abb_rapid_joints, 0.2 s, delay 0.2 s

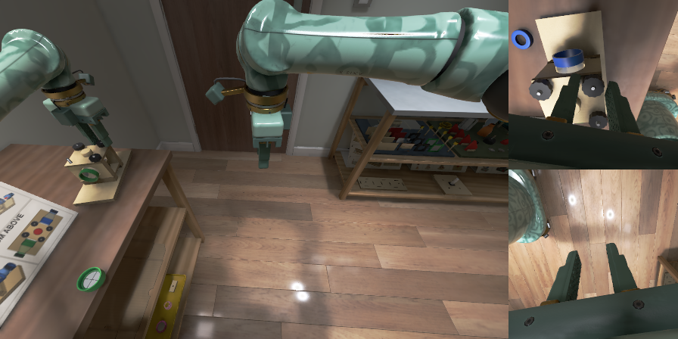R joints 121 11 -95 89 138 -107 15, 513 2 935, 1 0 -100, 99 11 1, 31. L joints 93 51 -62 65 122 -131 -130, 609 451 880, -2 1 -100, -12 -99 -1, 31. Torso joints 189. Base. Head 3 48. Camera 215 4 1220, 67 3 -74, 5 -100 0
T_ROB_R: MoveAbsJ [120.6,11.2,-95.0,89.0,138.1,-106.7,14.6], vmax, fine, tool0;
T_ROB_R: g_MoveTo 31.4;
T_ROB_L: MoveAbsJ [92.7,51.5,-61.6,65.2,121.8,-130.9,-129.7], vmax, fine, tool0;
T_ROB_L: g_MoveTo 30.9;
Set_torso [189.5];
Set_base [0.0,0.0,0.0];
Set_head [3.0,47.7];

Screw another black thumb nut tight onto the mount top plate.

T_ROB_L: MoveAbsJ [97.8,52.4,-70.1,64.1,124.8,-126.3,-79.0], vmax, fine, tool0;
Set_base [0.2,0.0,0.0];
